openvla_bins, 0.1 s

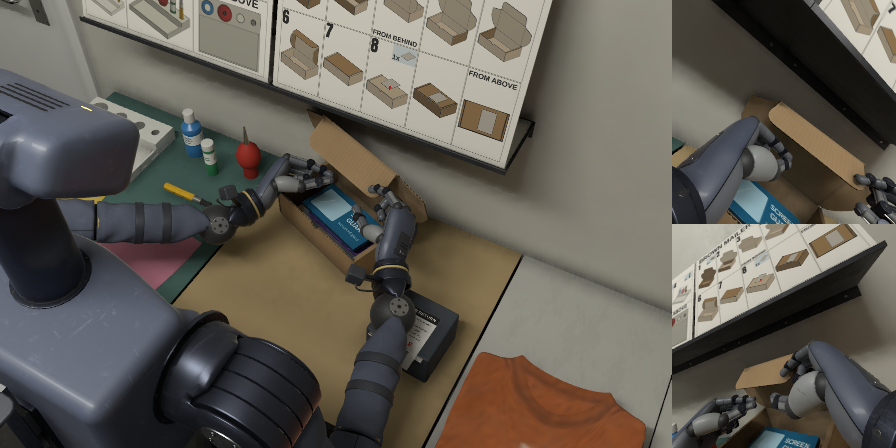R 53 -41 1298, -49 -52 71, 64 -76 -12, 16, tips 15 24 125, 16 67 125, 6 43 74, -10 40 66, -21 39 59. L -17 -88 1386, 100 6 3, -5 92 -39, 0, tips 12 -43 124, 17 -50 125, 7 -45 63, -10 -43 56, -22 -42 51. Base. Camera 1135, -2 -65 -76

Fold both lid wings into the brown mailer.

129 128 129 126 126 129 42 128 128 128 128 128 128 128 128 128 128 128 128 128 128 128 120 128 132 139 130 137 0 128 128 128 128 128 128 128 128 128 128 128 128 128 128 128 128 128 128
